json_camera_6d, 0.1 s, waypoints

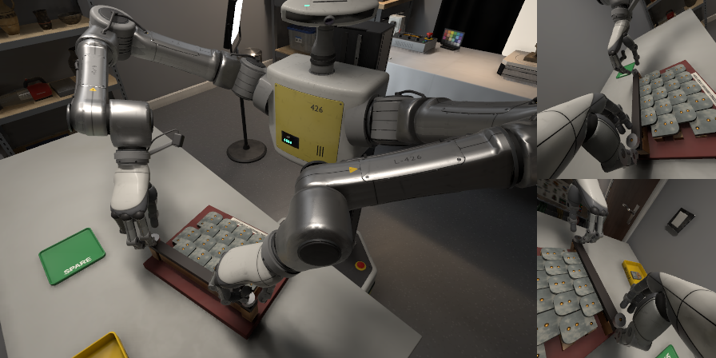R -249 111 647, 3 77 64, -3 64 -77, 34, tips 14 25 134, 26 75 136, 7 76 135, -11 43 71. L -36 199 534, 3 77 64, 99 7 -14, 35, tips 14 -25 134, 26 -76 135, 7 -76 135, -11 -43 72. Base. Camera 589, -4 -77 -64
{"right": {"position": [-0.249, 0.111, 0.647], "rotation": [0.999, -0.010, -0.042, -0.026, 0.639, -0.768], "gripper": 0.034, "thumb": [0.014, 0.025, 0.134], "index": [0.026, 0.075, 0.136], "middle": [0.007, 0.076, 0.135], "ring": [-0.011, 0.043, 0.071]}, "left": {"position": [-0.036, 0.199, 0.534], "rotation": [0.155, -0.637, 0.755, 0.987, 0.073, -0.142], "gripper": 0.035, "thumb": [0.014, -0.025, 0.134], "index": [0.026, -0.076, 0.135], "middle": [0.007, -0.076, 0.135], "ring": [-0.011, -0.043, 0.072]}, "base": [0.000, 0.000, 0.000]}

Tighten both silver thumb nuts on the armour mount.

{"right": {"position": [-0.248, 0.113, 0.649], "rotation": [0.999, -0.004, -0.050, -0.035, 0.638, -0.769], "gripper": 0.034, "thumb": [0.014, 0.026, 0.134], "index": [0.026, 0.076, 0.136], "middle": [0.007, 0.076, 0.135], "ring": [-0.011, 0.043, 0.071]}, "left": {"position": [-0.036, 0.201, 0.535], "rotation": [0.155, -0.638, 0.754, 0.987, 0.073, -0.141], "gripper": 0.033, "thumb": [0.014, -0.027, 0.134], "index": [0.026, -0.075, 0.135], "middle": [0.007, -0.075, 0.135], "ring": [-0.011, -0.044, 0.071]}, "base": [0.000, 0.000, 0.001]}
